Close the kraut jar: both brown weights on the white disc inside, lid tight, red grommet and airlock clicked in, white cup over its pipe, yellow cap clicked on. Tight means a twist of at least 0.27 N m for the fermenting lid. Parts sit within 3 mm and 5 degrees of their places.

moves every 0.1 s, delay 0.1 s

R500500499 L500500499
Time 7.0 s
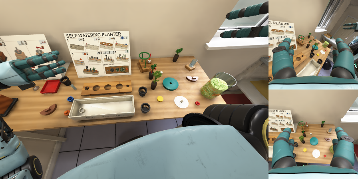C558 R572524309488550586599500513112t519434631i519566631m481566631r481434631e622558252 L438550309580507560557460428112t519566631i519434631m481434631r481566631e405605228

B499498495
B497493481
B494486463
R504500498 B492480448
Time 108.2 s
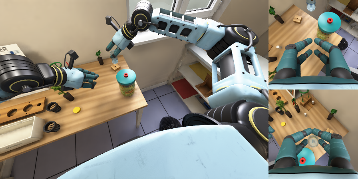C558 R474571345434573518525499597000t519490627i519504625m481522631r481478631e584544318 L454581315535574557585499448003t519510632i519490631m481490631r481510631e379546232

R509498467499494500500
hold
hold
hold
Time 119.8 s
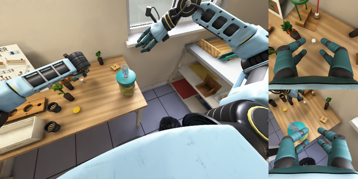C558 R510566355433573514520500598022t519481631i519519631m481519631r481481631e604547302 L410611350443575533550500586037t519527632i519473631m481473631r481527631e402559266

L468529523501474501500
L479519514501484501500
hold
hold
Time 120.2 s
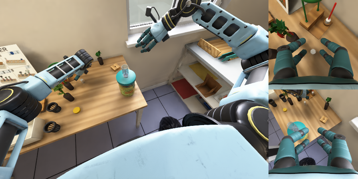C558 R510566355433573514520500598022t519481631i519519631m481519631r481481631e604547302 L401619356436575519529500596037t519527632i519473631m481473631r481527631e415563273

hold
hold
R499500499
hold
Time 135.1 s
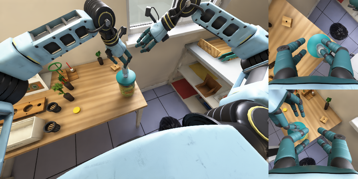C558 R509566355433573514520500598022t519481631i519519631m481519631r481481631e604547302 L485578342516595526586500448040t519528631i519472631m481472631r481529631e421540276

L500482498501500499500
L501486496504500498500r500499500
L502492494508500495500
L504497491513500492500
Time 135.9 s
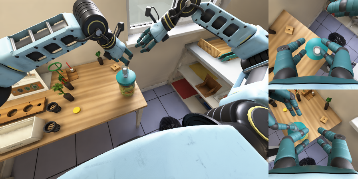C558 R509566355433573514520500598022t519481631i519519631m481519631r481481631e604547302 L488574339528584547586501449040t519528631i519472631m481472631r481528631e410542271

L506500490514501491500e481508489
L503500493509501494500
L502500495
hold
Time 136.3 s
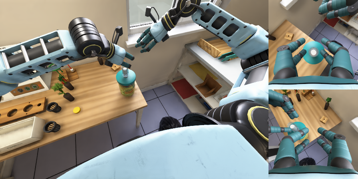C558 R509566355433573514520500598022t519481631i519519631m481519631r481481631e604547303 L490573337534575557585501448040t519528631i519472631m481472631r481528631e405544268

hold
hold
Rt500493500i500507500m500506500r500494500 L496487497
Rt500484500i500516500m500516500r500485500 L491475494
L476466485
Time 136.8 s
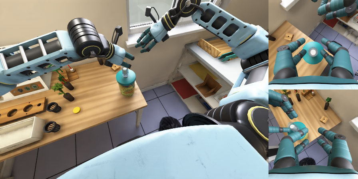C558 R509566355433573514520500598034t519475631i519524631m481524631r481476631e604547302 L489570336534575557585500448040t519528631i519472631m481472631r481528631e404542267

R497499497t500491500 L461466475
R487499491500499500500r500495500 L445467466
R474499484 L436468460
R459499476500498500500 L431469457
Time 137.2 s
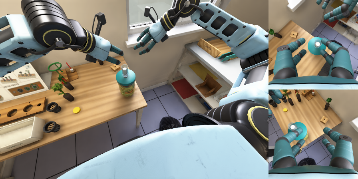C558 R506566353433573513519500598052t519466631i519534631m481535631r481466631e603546304 L474559327535574558585500448040t519528631i519472631m481472631r481528631e392540256

R448500470500498500500e478494520 L430470456
R438501464500497500500e470492525 L430471455
R432503460500496501500e461490528 L430471456
R428508458500496501500 L431472456
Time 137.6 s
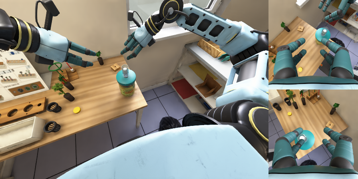C558 R487567343433573511516500599053t519466631i519535631m481535631r481466631e594544311 L452550313535574558585501448040t519528631i519472631m481472631r481528631e380541235

R427513457500495501500 L434474459
R428518457501495501500 L443477463
R429521458501494502500 L453481470
R430524459500494502500e438501519 L470487480
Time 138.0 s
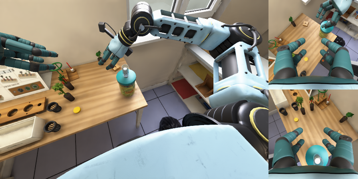C558 R464572330432573507511500599053t519466631i519535631m481535631r481466631e577543321 L432542301535574558585500448040t519528631i519472631m481472631r481528631e377543217

R431526459500494502500e435502514
R433531460500494502500e434506509
R435536461500494502500e434512504
R438543464500494502500e435518499
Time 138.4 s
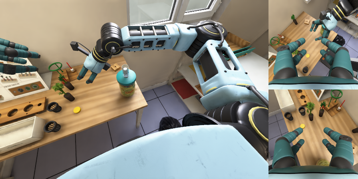C558 R438584315431573502503501600053t519466631i519535631m481535631r481466631e555544325 L428540299535574557585500448040t519528631i519472631m481472631r481528631e377543214

R442549465500494502500
R447556468501495502500
R451561470501495502500
R457564474501496502500
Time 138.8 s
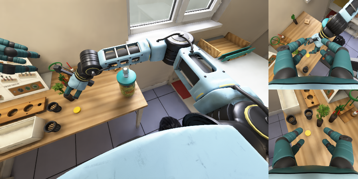C558 R422599306431572498497500600053t519466631i519535631m481535631r481466631e535552322 L428540299534575557585500448040t519528631i519472631m481472631r481528631e377543214

R462564477
R470558482501498501500
R478549486500498501500
R488532491
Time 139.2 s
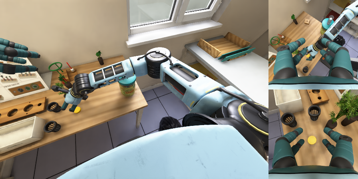C558 R410619300430572495494500600053t519466631i519535631m481535631r481466631e523563316 L428540299534575557585500448040t519528631i519472631m481472631r481528631e377543214

hold
hold
R501501500
hold
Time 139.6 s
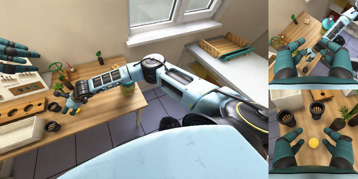C558 R409623298430571495493500600053t519466631i519535631m481535631r481466631e521566314 L428540299535575557585500448040t519528631i519472631m481472631r481528631e377543214

hold
hold
hold
R503499500 L503500500
R504499501
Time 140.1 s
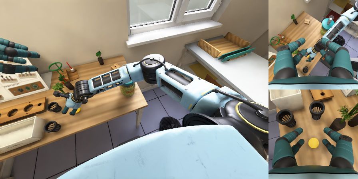C558 R409623299430571495493500600053t519466631i519535631m481535631r481466631e521566314 L428540299535574557585500448040t519528631i519472631m481472631r481528631e377543214

hold
L502499500
hold
hold
R501511498501500501500
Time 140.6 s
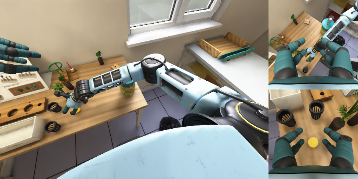C558 R409623299430571495493500600053t519466631i519535631m481535631r481466631e521566314 L428540299535574557585500448040t519528631i519472631m481472631r481528631e377543215

R502522498
R502528498
R501524499
R502517499
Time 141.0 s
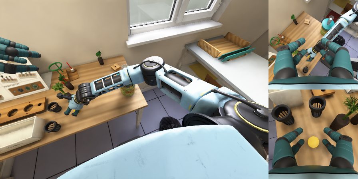C558 R409630299429571495493500600053t519466631i519535631m481535631r481466631e521570313 L428540299535575557585500448040t519528631i519472631m481472631r481528631e377543215

R501511499
R502506499
hold
hold
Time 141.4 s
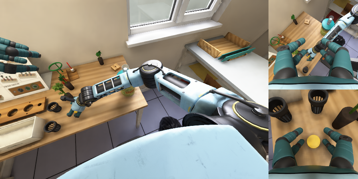C558 R409634298429571495493500600053t519466631i519535631m481535631r481466631e521572312 L428540299535574557585500448040t519528631i519472631m481472631r481528631e377543215

hold
R501499500500501500500t500512500i500488500m500488500r500512500
hold
R501499499499501500500t500512500i500488500m500488500r500512500
Rt500502500i500495500m500495500r500506500
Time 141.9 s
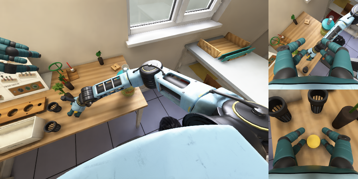C558 R409634299429571496494500600034t519476631i519526631m481527631r481472631e521572312 L428540299535574557585500448040t519528631i519472631m481472631r481528631e377543215

Rt500501499i500497499m500494498r500506498
Rt500501498i500496498m500491497r500508497
Rt500502499
Rr500508498
hold
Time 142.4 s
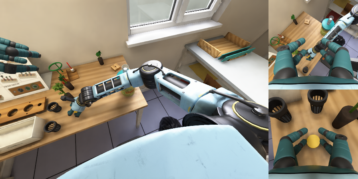C558 R409634299429571495494501600024t519479630i519519629m481526631r481473631e521572312 L428540299535574557585500448040t519528631i519472631m481472631r481528631e377543215

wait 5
R504488501
R508476503
R518464508
R529457513
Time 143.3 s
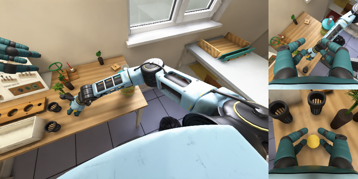C558 R411628300429571496494500600024t519479630i519519629m481526631r481473631e523569315 L429540299535574557585500448040t519528631i519472631m481472631r481528631e377543215

R541452519
R550448523e549467524
R555447526e557465521
R558448527e561465516
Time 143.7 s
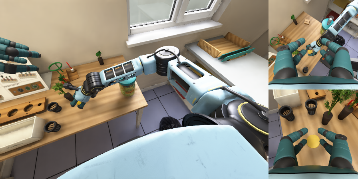C558 R426612307429570496495500600024t519479630i519519629m481526631r481473631e539559323 L428540299535574557585500448040t519528631i519472631m481472631r481528631e377543214

R559450528500499500500 Le500498498
R560451528
R560452529
R561454528500499499500
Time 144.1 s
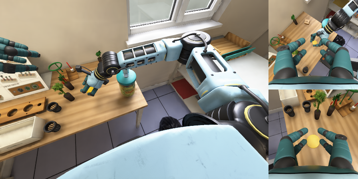C558 R445596316429570496494500600023t519479630i519519629m481526631r481474631e560549325 L428540299535574557585500448040t519528631i519472631m481472631r481528631e377542214

R561455529
R561455529
R560457529
R557459527
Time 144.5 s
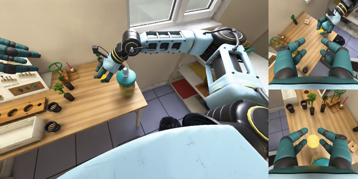C558 R464581326429570496494499600023t519479630i519519629m481526631r481474631e580546320 L428540299535574557585500448040t519528631i519472631m481472631r481528631e376542214

R550464523
R541470519
R527481512
R514490506
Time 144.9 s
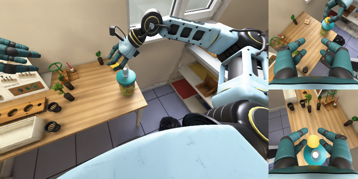C558 R479570333429570496494500600023t519479630i519519629m481526631r481474631e590545315 L428540299535574557585500448040t519528631i519472631m481472631r481528631e376542214

hold
hold
hold
hold
hold
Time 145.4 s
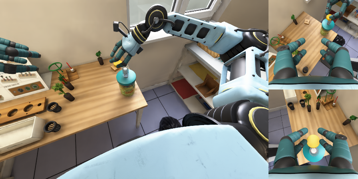C558 R480570334429571496494500600023t519479630i519519629m481526631r481474631e591545314 L428540299535575557585500448040t519528631i519472631m481472631r481528631e376542214

hold
R500500499
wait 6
R507501500
R514503501
R518504501
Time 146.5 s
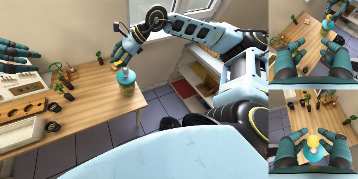C558 R481570334429571496494500600023t519479630i519519629m481526631r481474631e592545313 L428540299535575557585500448040t519528631i519472631m481472631r481528631e376542214

R519505502
R516505501
R512506501
R508507500
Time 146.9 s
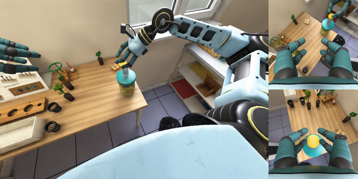C558 R486572335429570496494500600023t519479630i519519629m481526631r481474631e596547311 L428540299535575557585500448040t519528631i519472631m481472631r481528631e376542214

R504507500
R502508500
R501507499
R500507499
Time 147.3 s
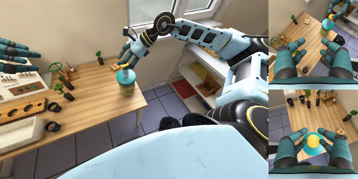C558 R487575335429571496494500600023t519479630i519519629m481526631r481474631e597547310 L428540299535575557585500448040t519528631i519472631m481472631r481528631e376542214

R500505499
hold
hold
hold
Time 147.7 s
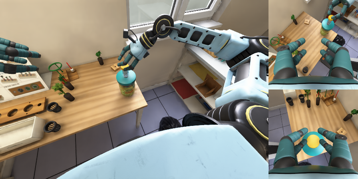C558 R487576335429571496494500600023t519479630i519519629m481526631r481474631e597548310 L428540299535575557585500448040t519528631i519472631m481472631r481528631e376542214

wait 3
Ri500501501m500494499r500506499
R500499499501499500500t500495501i500505502m500499500r500502500
Rt500490501i500512502m500505500r500495500
Rt500488501i500514501m500508500r500492500
R500498499m500508500r500492500
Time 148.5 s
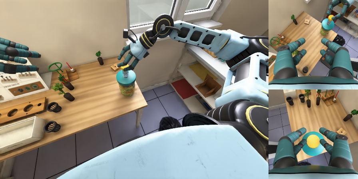C558 R487576335430571495493499600045t519469631i519530631m481531631r481469631e597548310 L428540299535575557585500448040t519528631i519472631m481472631r481528631e376542214

R501496499t500495500m500505500r500495500
R501492499r500498500
R501489499499501500500
R501490499
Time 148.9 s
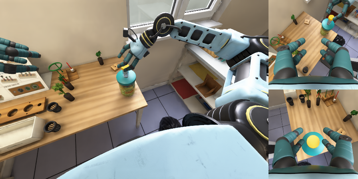C558 R487574335430571495493499600051t519466631i519534631m481534631r481466631e597547310 L428540299535575557585500448040t519528631i519472631m481472631r481528631e376542214

hold
hold
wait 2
R502500498t500512500i500488500m500488500r500512500
R503500498501500501500
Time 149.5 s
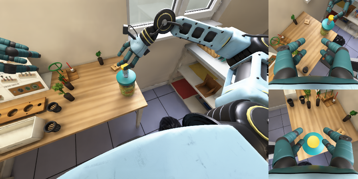C558 R487573335430571495494500600051t519466631i519534631m481534631r481466631e597547310 L428540299535575557585500448040t519528631i519472631m481472631r481528631e376542214

Rt500512500i500488500m500488500r500512500
R502500499t500512500i500488500m500488500r500512500
R501501499500500500500t500511500i500489500m500489500r500512500
R501503499t500506498i500491497m500491497r500510497
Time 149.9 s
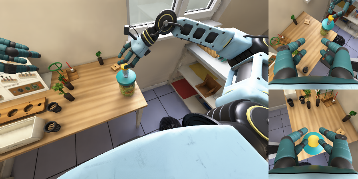C558 R488573335429570496494499600020t519482631i519519631m481519631r481481631e597547309 L428540299535575557585500448040t519528631i519472631m481472631r481528631e376542214

R500505499t500504500i500496500m500497500r500504500
R500505499t500506498i500492497m500492497r500508497
R500505499t500513495i500482492m500482492r500518492
R500505499t500501500i500498500m500498500r500503500
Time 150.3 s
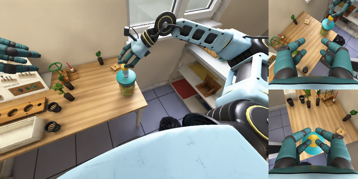C558 R488574335429570496494500600000t519492629i519507628m481508628r481492629e597548310 L428540299535574557585500448040t519528631i519472631m481472631r481528631e376542214

R500505500t500504498i500492497m500493497r500510496
R500505500t500495503i500506504m500506504r500493504
R500506500m500506504r500492504
R500505500i500506503m500508505r500491505
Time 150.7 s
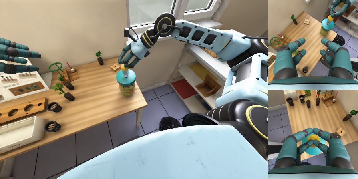C558 R488575335429570496494499600000t519491630i519507629m481507628r481493628e597548310 L428540299535574557585500448040t519528631i519472631m481472631r481528631e376542215

R500503500m500509504r500490504
R500500500t500499500m500510504r500489505
R500498500m500511504r500488505
R500495499m500511504r500488505
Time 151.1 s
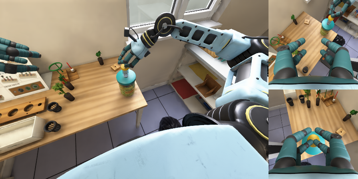C558 R488574335429571496494499600007t519488631i519512631m481511631r481490631e597548310 L428540300535575557585500448040t519528631i519472631m481472631r481528631e376542214

R500492498m500509503r500489503e499493500
R500490498m500504501e500494500
R501491498m500497499r500501499
Rm500495498r500506498
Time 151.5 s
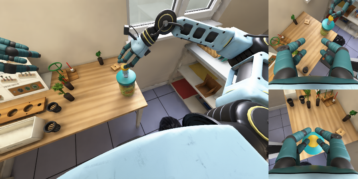C558 R488572335429570496494499600008t519488631i519512631m481518633r481481634e597546309 L428540299535575557585500448040t519528631i519472631m481472631r481528631e376542214

Rm500495498r500507498
Rr500505498
Rm500498499
hold
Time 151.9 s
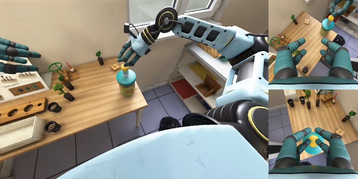C558 R488572335429570496494500600008t519488631i519512631m481513631r481487631e597546309 L428540299535575557585500448040t519528631i519472631m481472631r481528631e376542214

R500494499
R500485499
R500474499
R500464499
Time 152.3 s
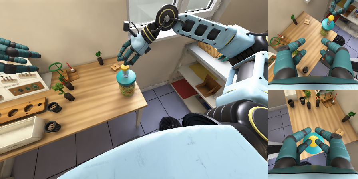C558 R488568335429570496494500600008t519488631i519512631m481513631r481488631e597545310 L428540299535575557585500448040t519528631i519472631m481472631r481528631e376542214

R501459498
R501459498
R500467498
R500480499
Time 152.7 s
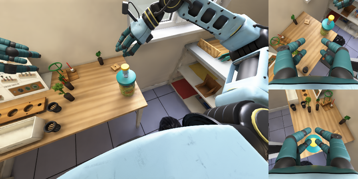C558 R488555335429571496494499600008t519488631i519512631m481513631r481488631e595542311 L428540299535575557585500448040t519528631i519472631m481472631r481528631e376542214

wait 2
R501499499
hold
R501499499t500494500i500506500m500506500r500494500 Lt500506500i500494500m500494500r500506500
R505495499t500482500i500518500m500517500r500482500 Lt500518500i500482500m500482500r500518500
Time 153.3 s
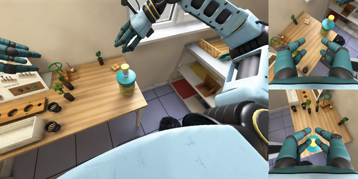C558 R488553335429570496494500600008t519488631i519512631m481513631r481488631e594541311 L428540299535575557585500448040t519528631i519472631m481472631r481528631e376542214

R509491499t500473500i500529500m500529500r500471500 Lt500528500i500471500m500471500r500529500
R513487500t500465500i500537500m500536500r500464500 L501499499t500529500i500471500m500470500r500530500
R514486500t500462499i500540499m500540499r500461499 Li500478499m500477499r500523499
R514487500t500474500i500529499m500528500r500472500 L501498499t500512499i500486499m500486499r500514499
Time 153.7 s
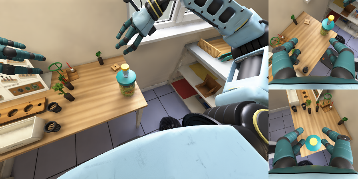C558 R491550335429570496494499600071t519455632i519543632m481543632r481457632e596541310 L428540299535575557585500448098t519559632i519444632m481444632r481557632e376542214

R512488500t500485499m500517499r500483499
R509491499m500507499r500493499
R507493499
hold
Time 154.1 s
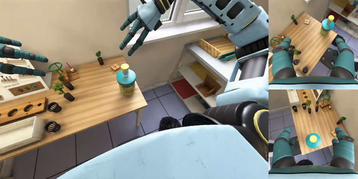C558 R494547335429570496494499600112t519434631i519566631m481565631r481435631e597540309 L428540299535575557585500448112t519566631i519434631m481434631r481566631e376542214

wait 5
L500499498
hold
hold
L500500498
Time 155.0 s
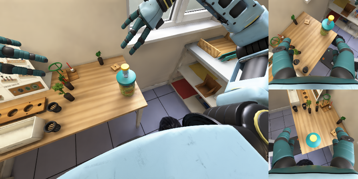C558 R495546335429570496494500600112t519434631i519566631m481566631r481434631e597540309 L428540299535575557585500448112t519567631i519434631m481434631r481567631e376542214

hold
hold
hold
hold
hold
